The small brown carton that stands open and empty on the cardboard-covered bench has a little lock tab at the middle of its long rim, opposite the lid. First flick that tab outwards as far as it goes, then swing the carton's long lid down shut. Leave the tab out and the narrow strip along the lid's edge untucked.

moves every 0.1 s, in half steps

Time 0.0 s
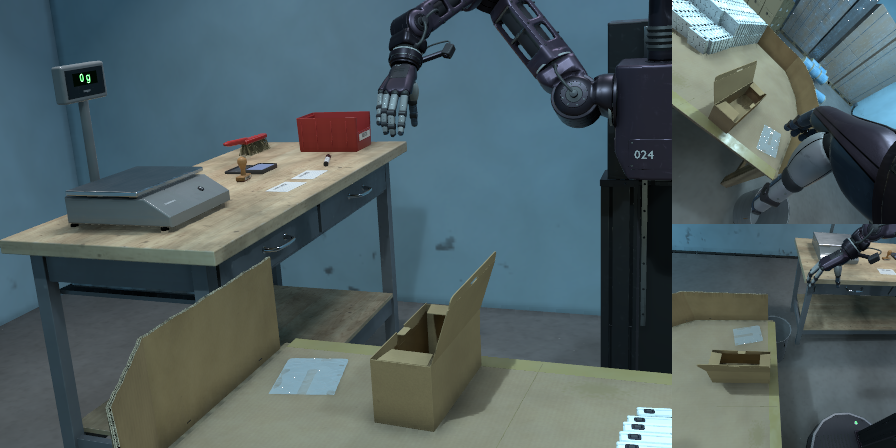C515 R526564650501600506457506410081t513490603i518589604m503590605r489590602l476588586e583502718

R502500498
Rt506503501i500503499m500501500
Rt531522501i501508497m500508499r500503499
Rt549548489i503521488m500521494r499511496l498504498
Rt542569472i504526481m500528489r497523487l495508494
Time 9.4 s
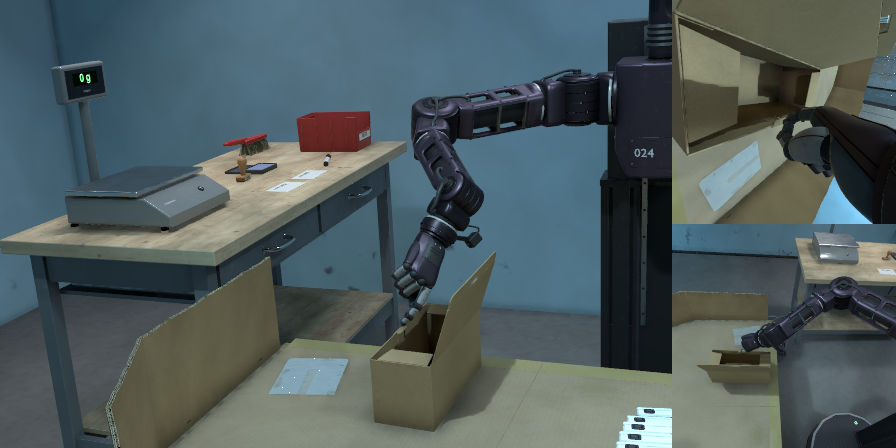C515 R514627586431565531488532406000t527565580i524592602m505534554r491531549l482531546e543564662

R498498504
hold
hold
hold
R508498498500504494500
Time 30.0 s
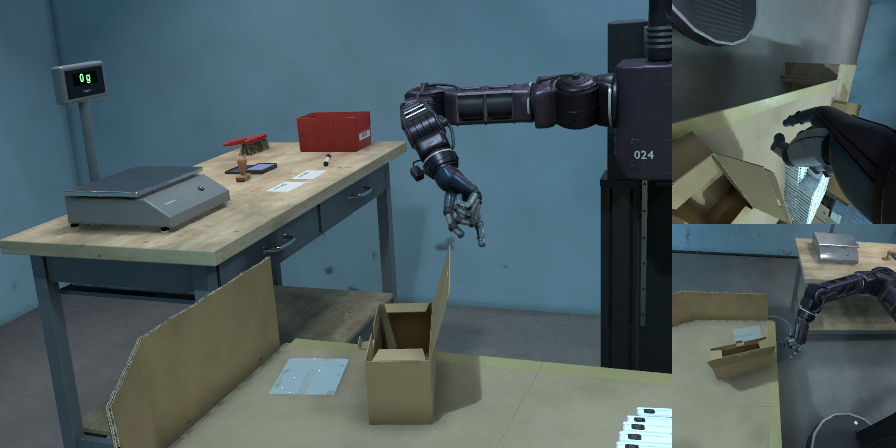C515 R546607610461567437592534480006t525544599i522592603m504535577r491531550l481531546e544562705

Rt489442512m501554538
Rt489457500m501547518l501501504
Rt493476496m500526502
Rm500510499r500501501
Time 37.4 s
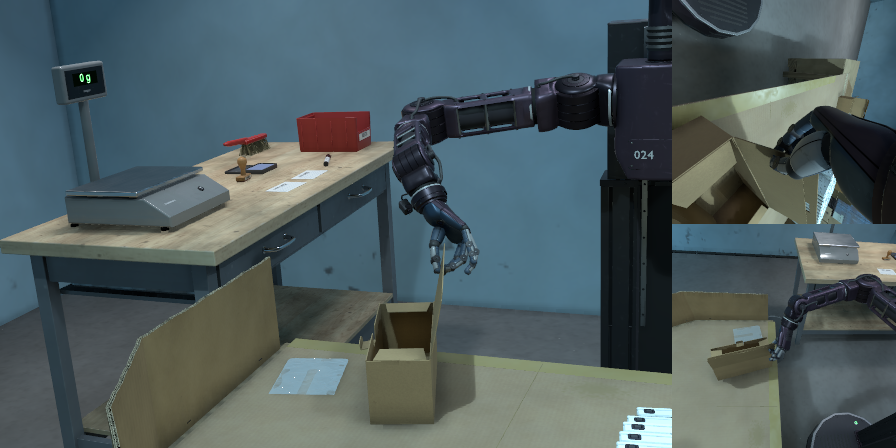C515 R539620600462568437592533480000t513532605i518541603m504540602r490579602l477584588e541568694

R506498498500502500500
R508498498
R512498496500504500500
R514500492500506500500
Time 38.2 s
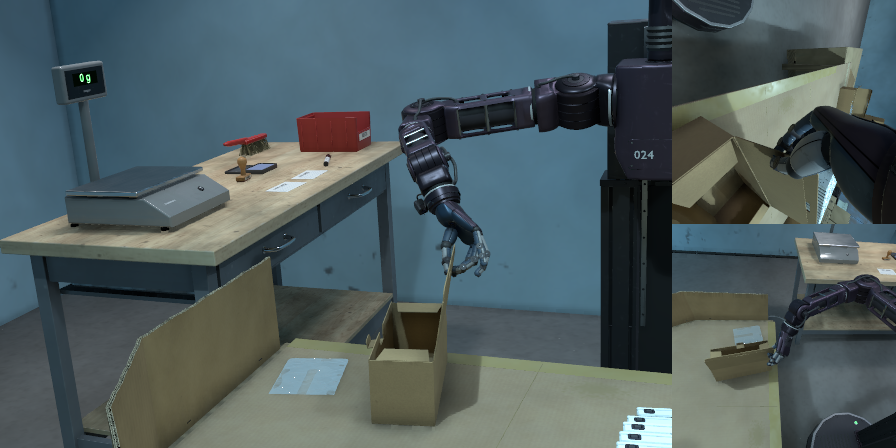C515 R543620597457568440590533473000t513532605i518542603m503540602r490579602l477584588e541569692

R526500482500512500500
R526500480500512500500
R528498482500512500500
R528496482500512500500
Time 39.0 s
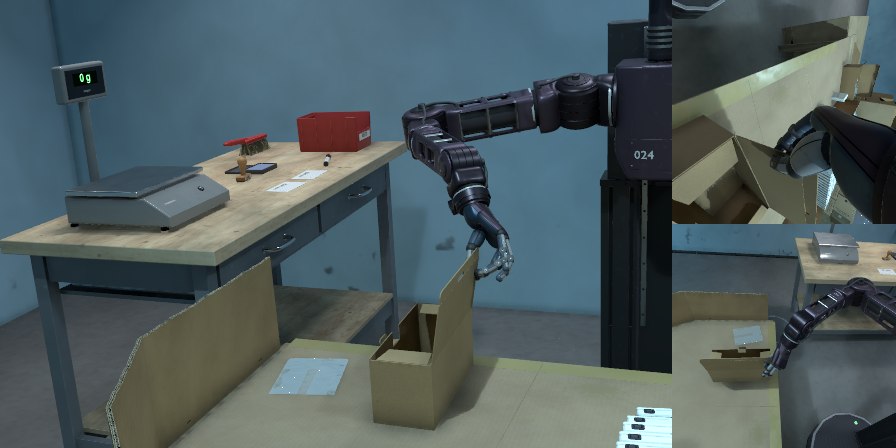C515 R552620589447568449584534458000t513532605i518542603m503540602r490579602l477584588e541570686

R520498486498510500500
R516498488500508500500
R514498488500508500500
R512498492
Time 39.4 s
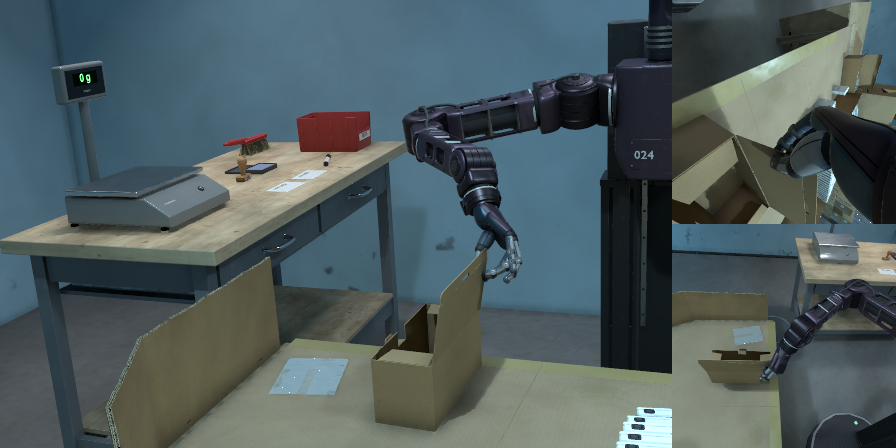C515 R555620587444568452582534453000t513532605i518542603m503540602r490579602l477584588e541571683

R510498494500504500500
hold
hold
hold
R500498502498500496500
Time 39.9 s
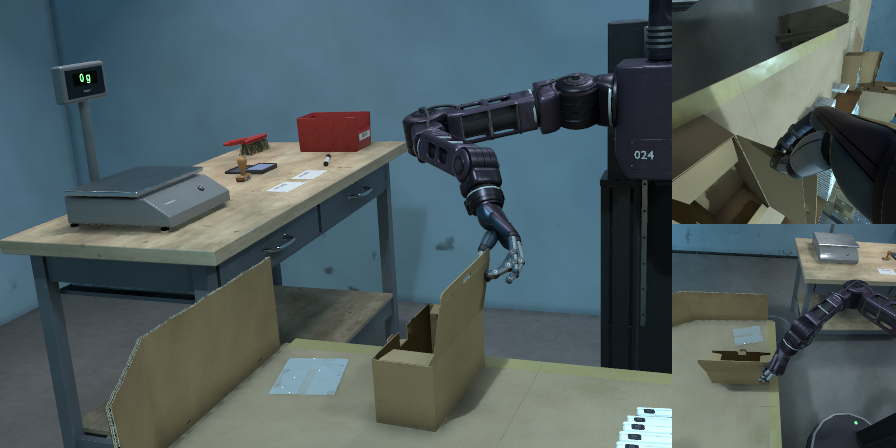C515 R556620586444568453581534452000t513532605i518542603m503540602r490579602l477584588e541572682

R496496504494500490500
R490496506490500484500
R488498508490500478500
R486498506488500476500
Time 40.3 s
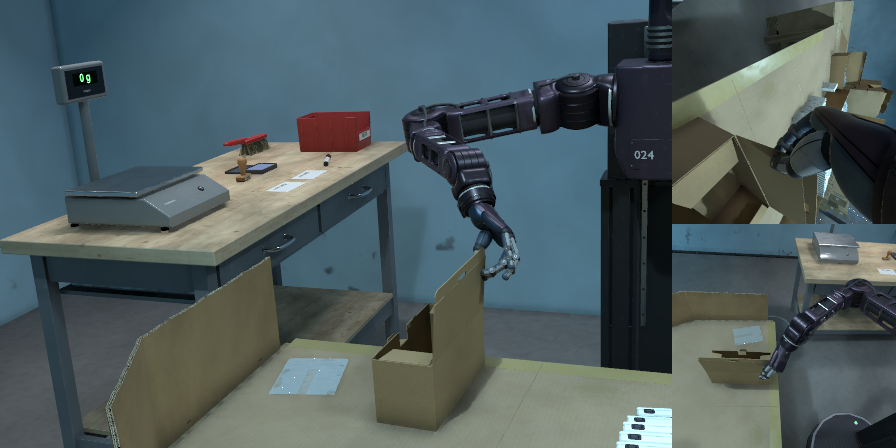C515 R554619587451571449584523451000t513532605i518542603m503540602r490579602l477584588e541571685

R484498506486500474500
R484500508486500474500
R486500510486500474500
R486500510486500474500
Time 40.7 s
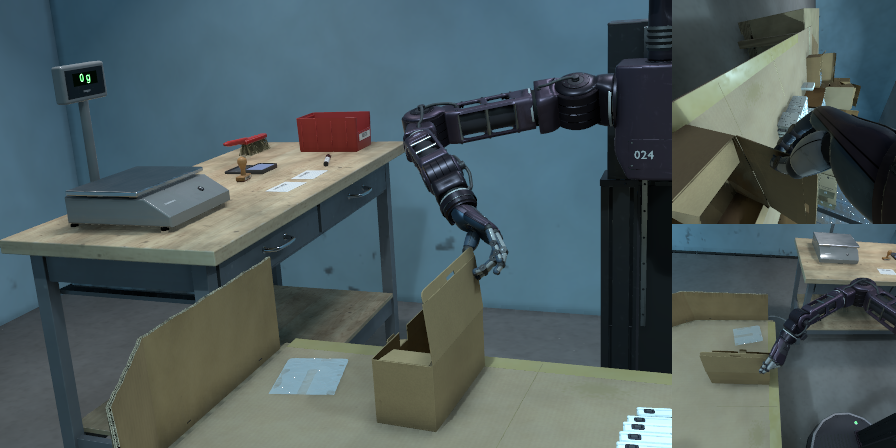C515 R552619588462573443586506449000t513532605i518542603m503540602r490579602l477584588e541571690

R488500508488500478500
R492500504492500486500
hold
R502500500
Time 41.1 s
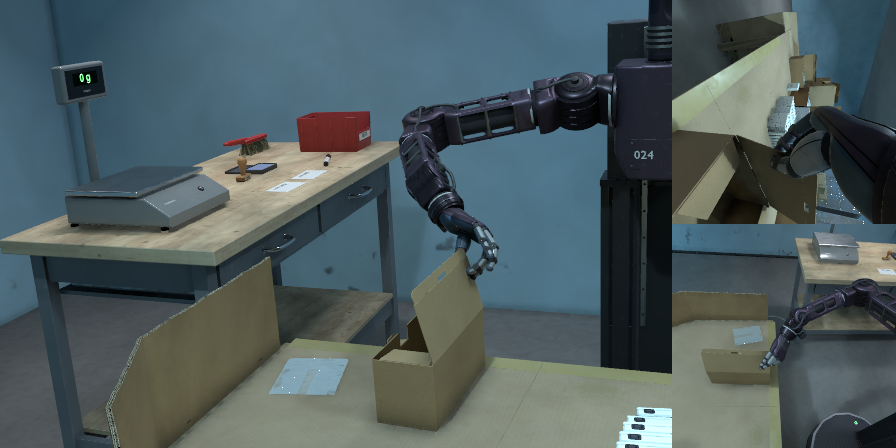C515 R550618589471573438586491449000t513532605i518542603m503540602r490579602l477584588e542572692

hold
hold
hold
R500500502498500492500
R494500504494500486500
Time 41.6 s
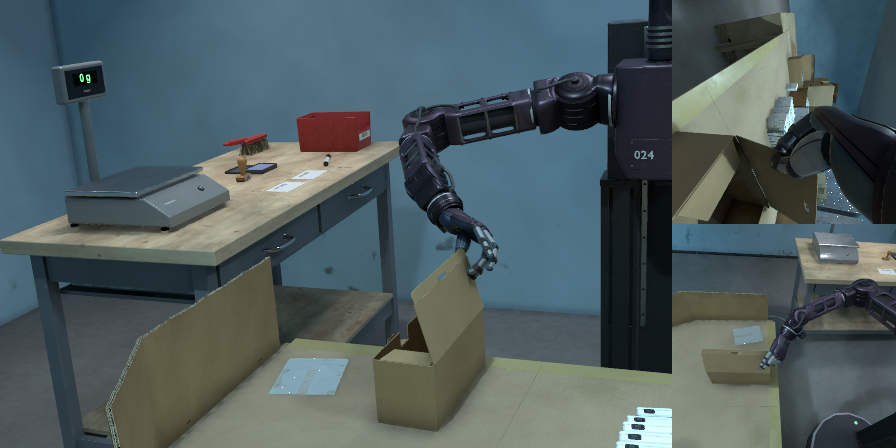C515 R550618589474574438585488450000t513532605i518542603m503540602r490579602l477584588e542573692

R488502506490500478500
R486504508486500476500
R484508510484500472500
R482508510484500470500
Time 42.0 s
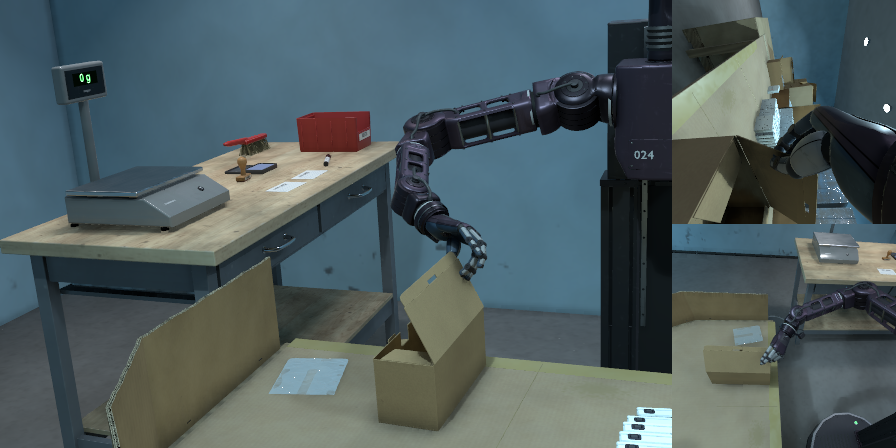C515 R547619591486571431582469452000t513532605i518542603m503540602r490579602l477584588e542575694

R482508510484500468500
R484510508484500468500
R484514508484500468500
R486516508484500468500
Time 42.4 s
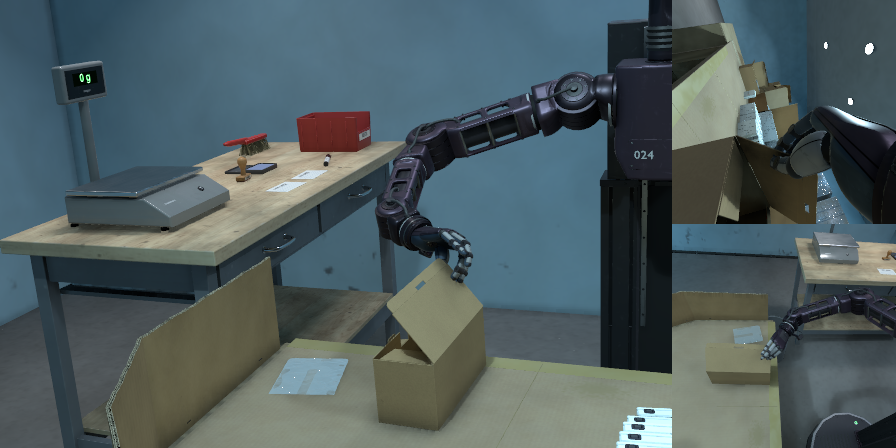C515 R543620593501564423573447456000t513532605i518542603m503540602r490579602l477584588e544581693

R486516506484502470500
R488514506484502472500
R490512504488500478500
R492508502490500482500
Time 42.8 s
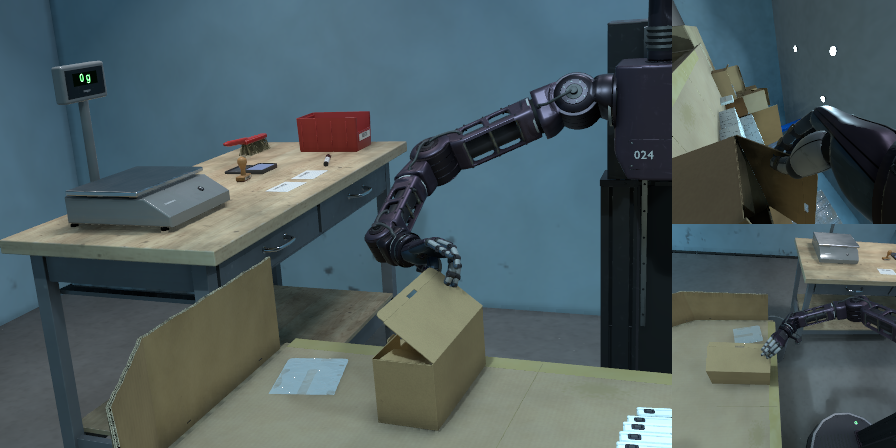C515 R541621594512555418562431462000t513532605i518542603m503540602r490579602l477584588e545588690

R496506502492500484500
R498504502494500488500
R500502500
hold
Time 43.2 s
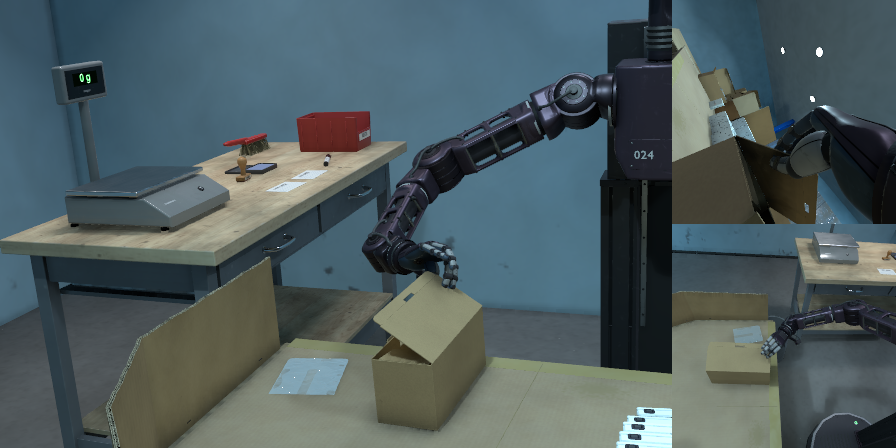C515 R540622594516551416556425465000t513532605i518542603m503540602r490579602l477584588e547592688

hold
hold
Rt501488499i500506500m499509502
Rt502488499m500508502
Rt503488498i499506500m500508501
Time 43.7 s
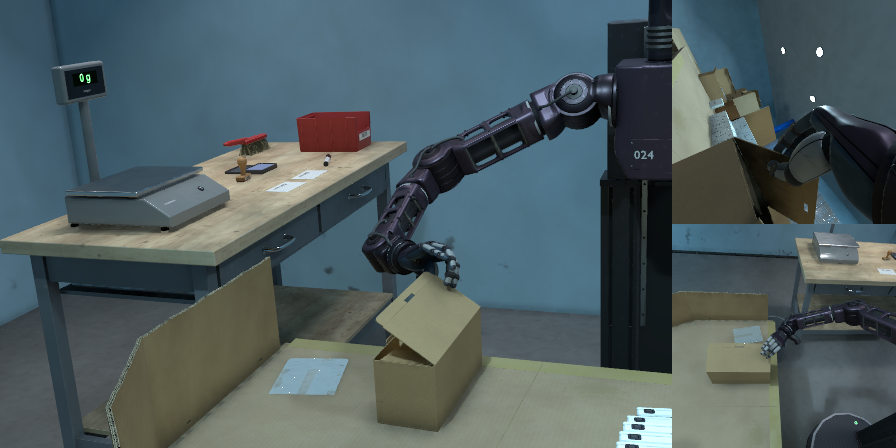C515 R540622594515552416557425465011t515524604i518546603m503547603r490579602l477584588e547592688

Rt500492500i500508501m500510502
Rt498499501i500507502m500507502
Rt497502501m500504502
Rt498504501
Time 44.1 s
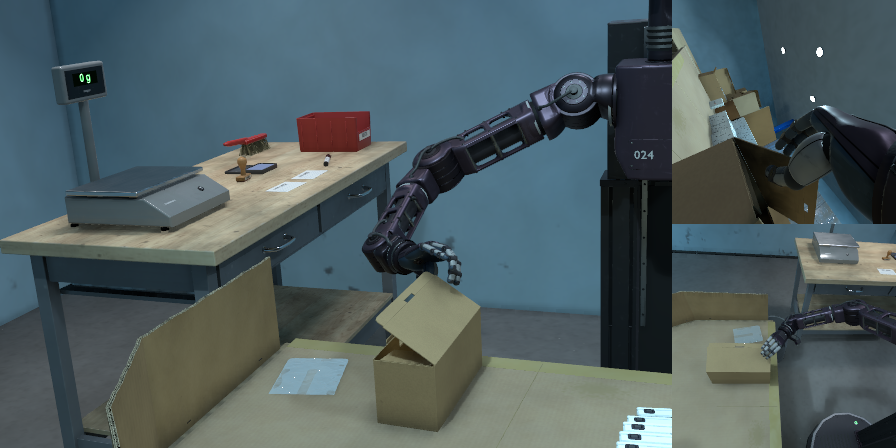C515 R540622594515552416557425465021t513521604i517554605m503555605r490579602l477584588e547592688

hold
hold
hold
R504498506
R506498512
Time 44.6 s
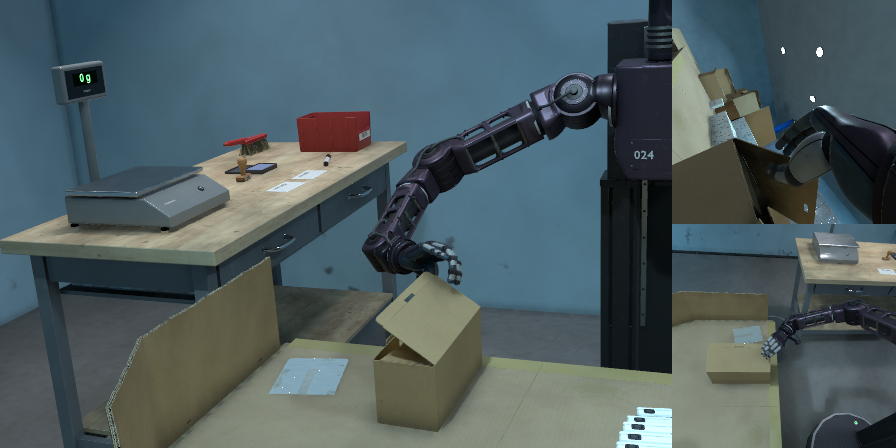C515 R540622595515552416557426465019t513523605i517554605m503554605r490579602l477584588e547592688

R506498516
R508498516
R510498516
R510498520
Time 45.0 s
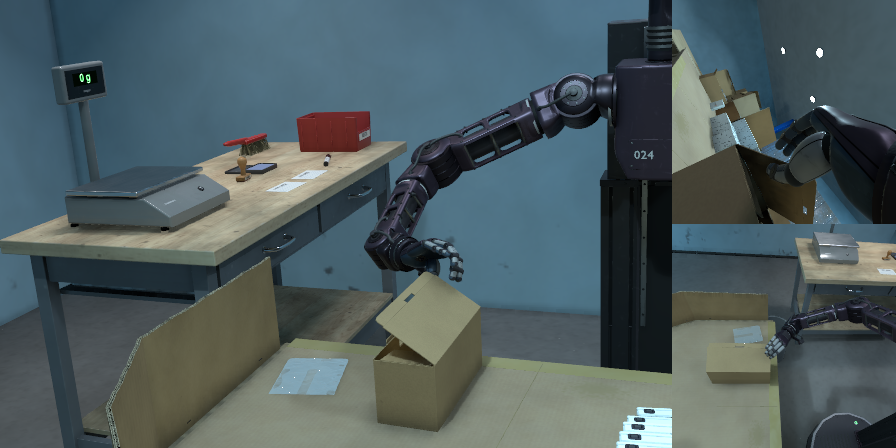C515 R541622598515552416557426465019t513523605i517554605m503554605r490579602l477584588e546590692

R510498522502500502500
R510496522502500504500
R512490520504500508500
R514486516508498512500
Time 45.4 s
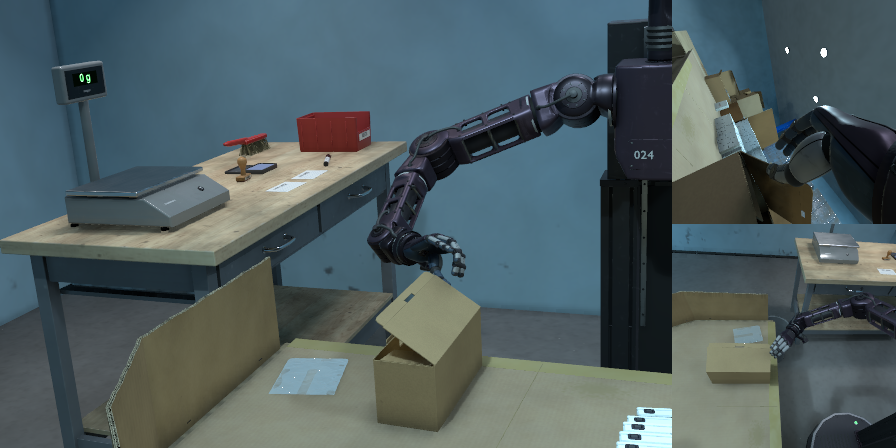C515 R543621602513554417559428463019t513523605i517554605m503554605r490579602l477584588e546586696

R514482512510498518500
R514484508512498520500
R512486502512500524500
R508486496514498526500
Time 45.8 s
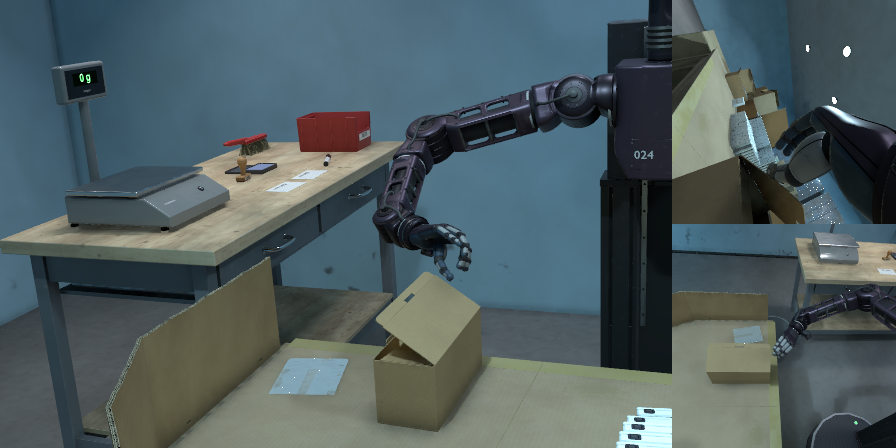C515 R545619603505562422569441458019t513523605i517554605m503554605r490579602l477584588e544579700

R506490492516498528500
R504492488516498530500
R504496484516498530500
R504494480516498530500
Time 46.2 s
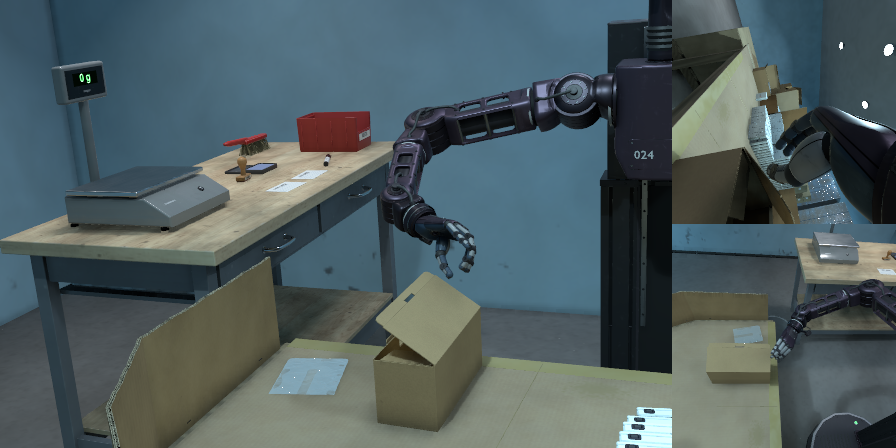C515 R546619601493570429580461454019t513523605i517554605m503554605r490579602l477584588e544574701

R506494478518498530500
R508494476516500530500
R508494476516500530500
R504496478514498528500
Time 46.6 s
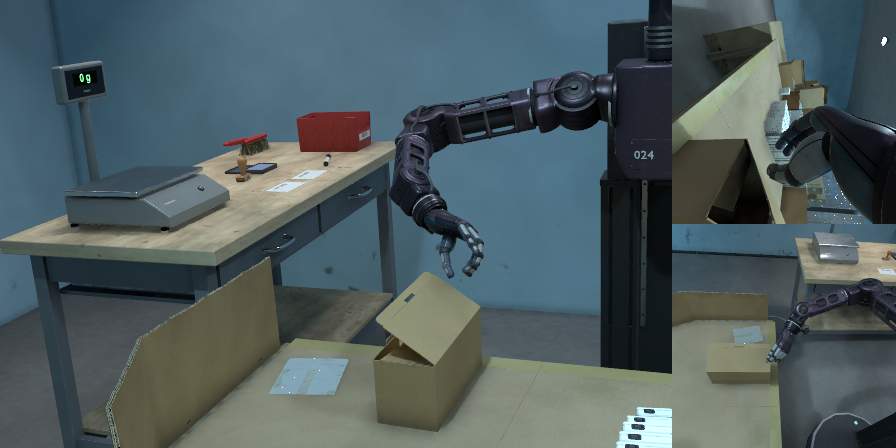C515 R546619597480574436585480451019t513523605i517554605m503554605r490579602l477584588e543573698

R502498480514498526500
R502500482514498524500
R500502482512500520500
R498504482508500516500
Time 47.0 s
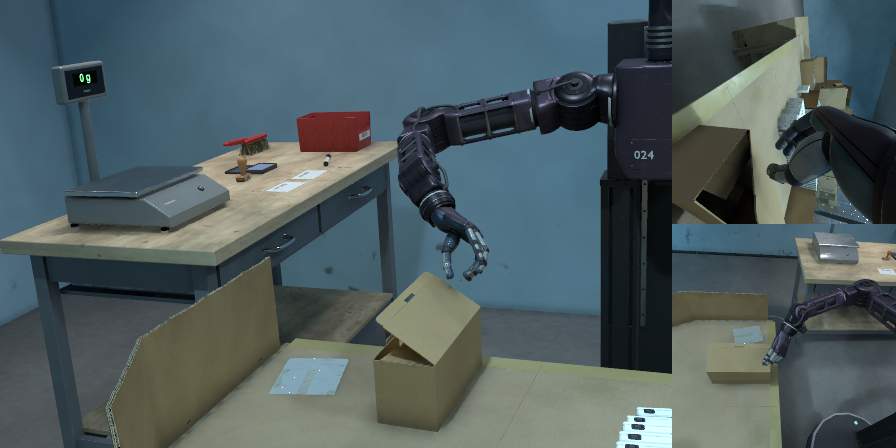C515 R546620594469576443587499451019t513523605i517554605m503554605r490579602l477584588e542573694

R496508484506500512500
R494508484504500508500
R496504490502500504500
hold
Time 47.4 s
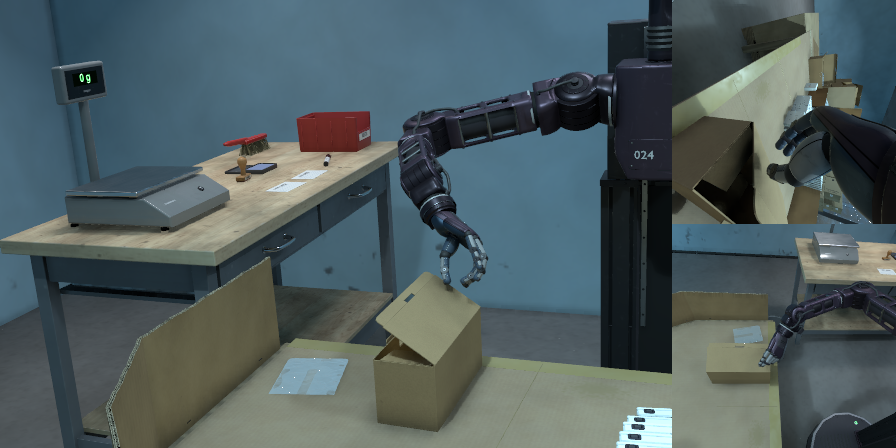C515 R544622591465576445587505451019t513523605i517554605m503554605r490579602l477584588e542575691

hold
R504500500
hold
R500504502
R494510504
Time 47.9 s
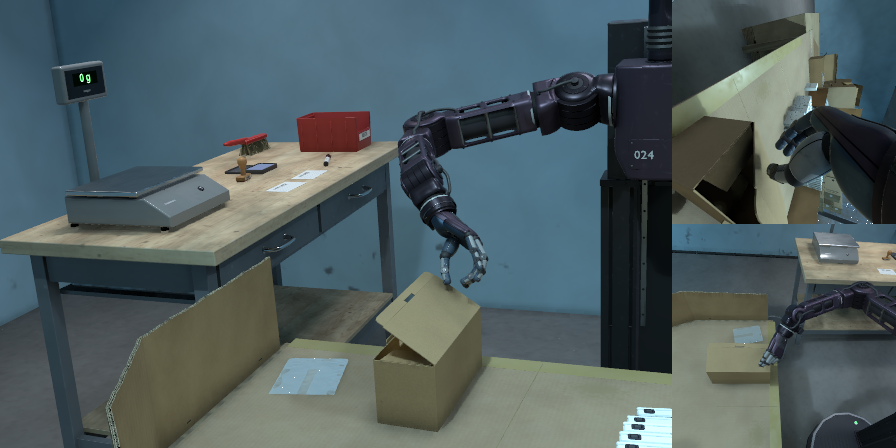C515 R544622591465576445587505451019t513523605i517554605m503554605r490579602l477584588e542575691

R490514504500500498500
R490514504498500494500
R492512504494500490500
R492510506492500486500
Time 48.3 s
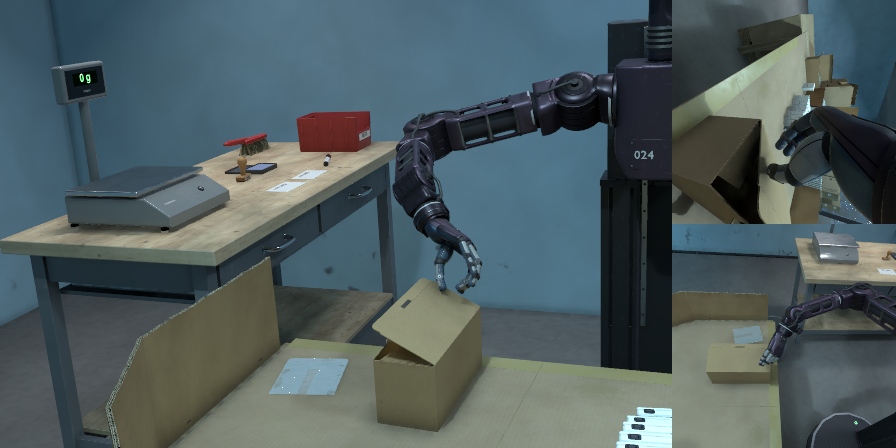C515 R542625592468576443587500451019t512523605i517554605m503554605r490579602l477584588e542576691

R492510506494500486500
R492512504494500486500
R494512502494500486500
R494512502492500486500
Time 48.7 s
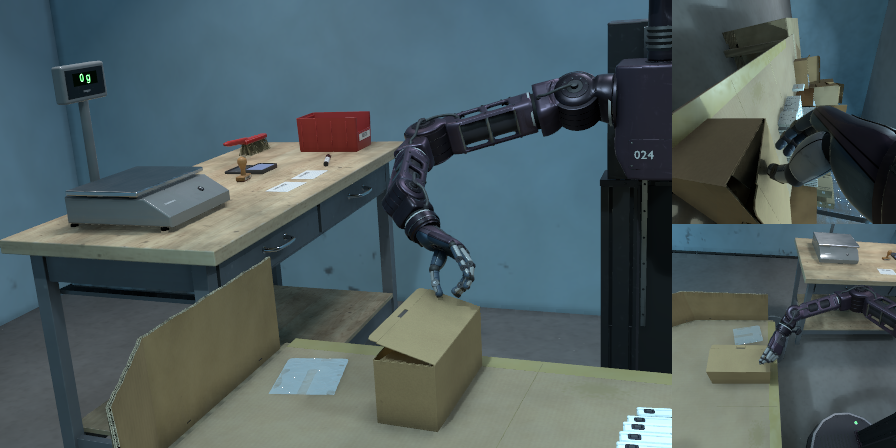C515 R541626592475576440587490452019t512523605i517554605m503554605r490579602l477584588e543578691

R496512502492500486500
R496512502494500486500
R498510502494502488500
R500510502496500490500
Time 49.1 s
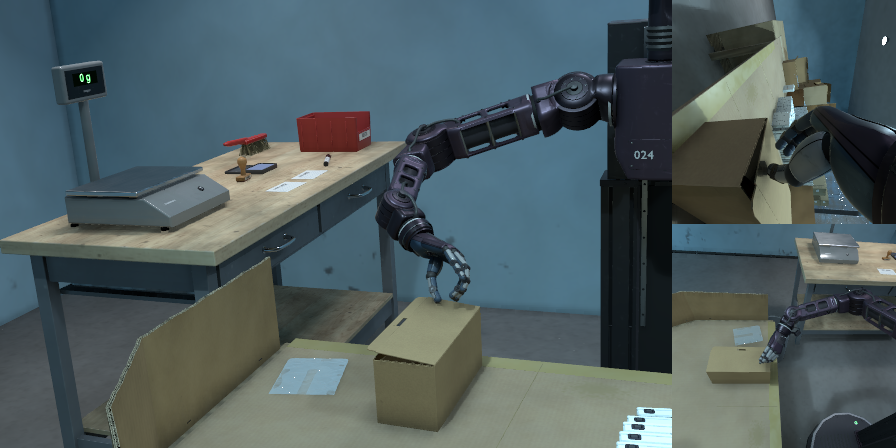C515 R540628593482575436585479452019t512523605i517554605m503554605r490579602l477584588e543581691

R500508500496500492500
R502508498
R502504498498500496500
R502504500
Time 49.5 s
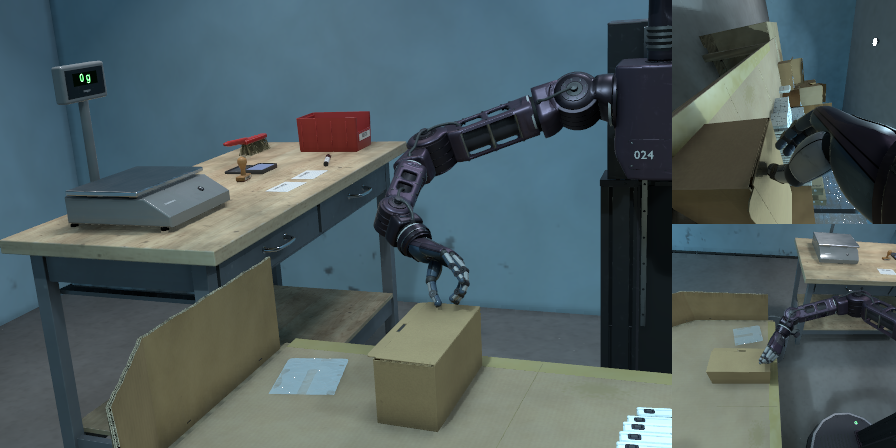C515 R540630593486575435584475453019t512523605i517554605m503554605r490579602l477584588e544583690

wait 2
Rt502499500
hold
Rt503498500
Rt504498499
R502502500t505499499
R502504500t505500499
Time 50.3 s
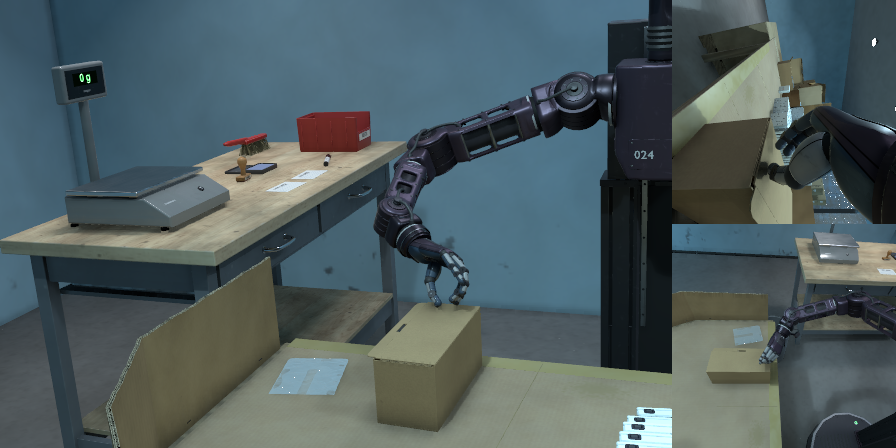C515 R540630593486574435584475453018t513523603i517554605m503554605r490579602l477584588e544584690

Rt505502499
R502504500t505503500
Rt506504501
R504504500t505504501
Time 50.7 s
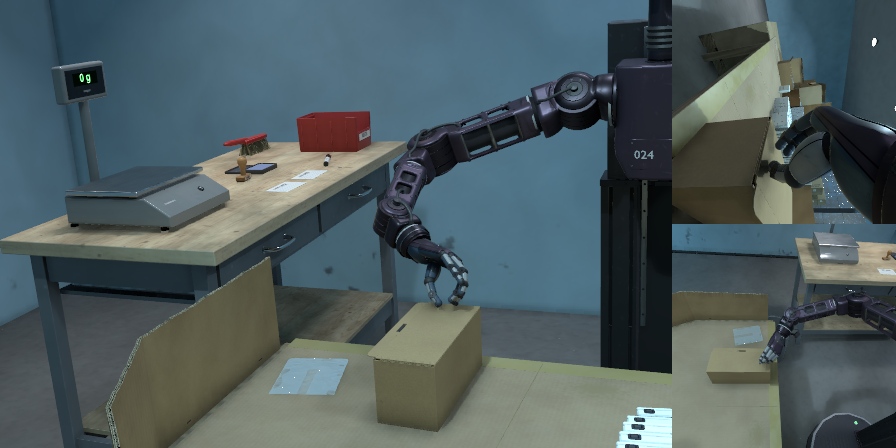C515 R539630593485574435584475453016t513526603i517554605m503554605r490579602l477584588e544584690

Rt505503502
Rt505500502
Rt504497502
R502500498t499481500i503513501m502513500r501464485l503472503
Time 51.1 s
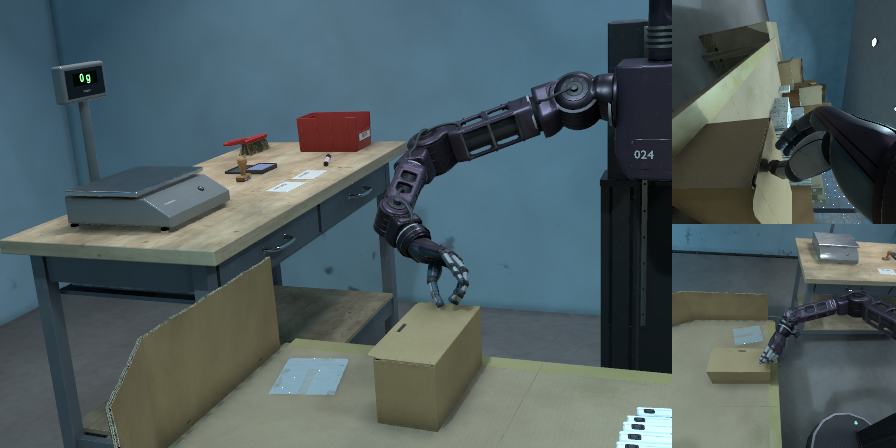C515 R540630593485574435584475453015t513527605i517554605m503555605r490578602l477583588e544584690

R502492498t500465498i503525500m502523500r502454457l506451488
R500478500t500452493i502532499m502531500l505453465
R500466502t502456490m501524499l504477462
R502452504t502477492l501496477
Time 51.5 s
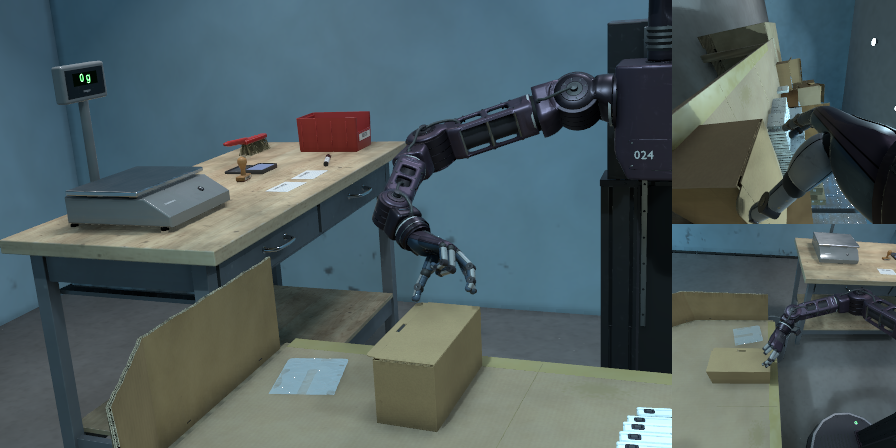C515 R539626593486575435584475453081t513481600i520588605m505587605r492533560l482532556e543582691

R506442512t500502501i500503499r500500498l500502493
R508436522t499509504r500500498l500501497
R508432530l500501497
R508432538t500507503r500500498l500500498
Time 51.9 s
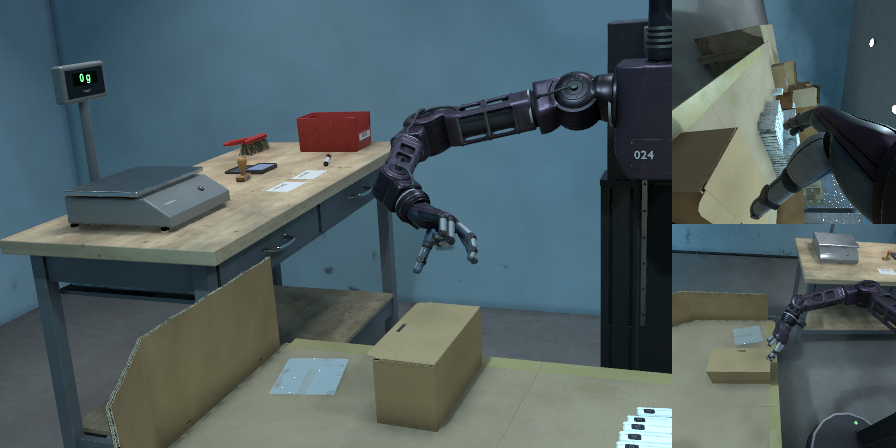C515 R540613598485575435584475452081t513488603i520589604m505590605r492533558l482533551e543574697

R506436548t500503501
R504444554
R502450558r500500499
R502460556
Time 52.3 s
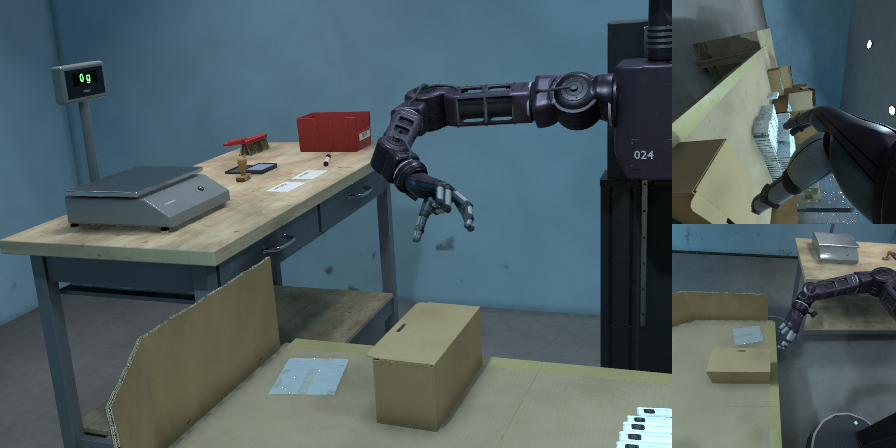C515 R541603607485574435584475452081t513490603i520589604m505590605r492533556l482533550e544563706

R502468552
R502478542
R502484530
R502492518
